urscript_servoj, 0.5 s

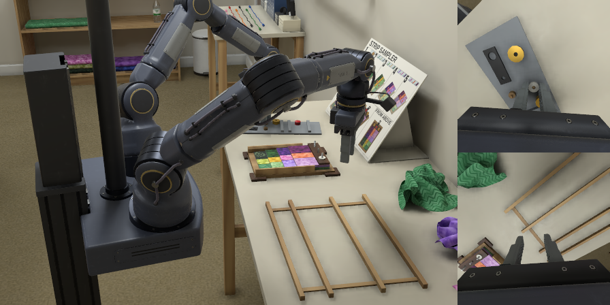R joints 27 38 52 84 -48 83 -106, 510 -213 1016, 0 0 -100, -66 -75 0, 37. L joints 13 40 -8 81 -17 54 -60, 524 378 877, 0 0 -100, 77 64 0, 18. Torso joints 507. Base. Camera -131 -1337 1629, 26 86 -43, 95 -30 -1
servoj([0.4650, 0.6608, 0.9145, 1.4698, -0.8430, 1.4488, -1.8496]) # right
rq_move(169) # right
servoj([0.2333, 0.6993, -0.1333, 1.4065, -0.3011, 0.9445, -1.0474]) # left
rq_move(212) # left
set_torso([0.507])
set_base([0.000, 0.000, 0.0000])

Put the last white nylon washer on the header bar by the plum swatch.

servoj([0.1733, 0.6305, -0.1262, 1.3868, -0.3014, 1.0504, -1.0140]) # left
rq_move(222) # left
